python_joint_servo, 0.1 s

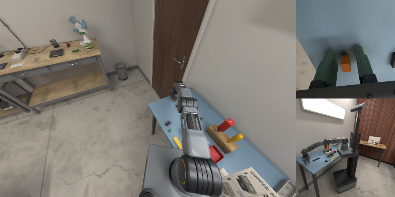R joints -2 85 34 0 62 56, 688 19 836, 0 0 -100, -81 -59 0, 33. Torso joints 594. Base. Camera 16 179 1617, 63 10 -77, 16 -99 0
arm.servo_j([-0.032, 1.478, 0.587, -0.004, 1.078, 0.974])
arm.gripper.move(0.033)
torso.move(0.594)
base.move(0.000, 0.000, 0.000)

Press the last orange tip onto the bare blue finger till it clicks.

arm.servo_j([-0.033, 1.475, 0.590, -0.004, 1.078, 0.975])
arm.gripper.move(0.000)
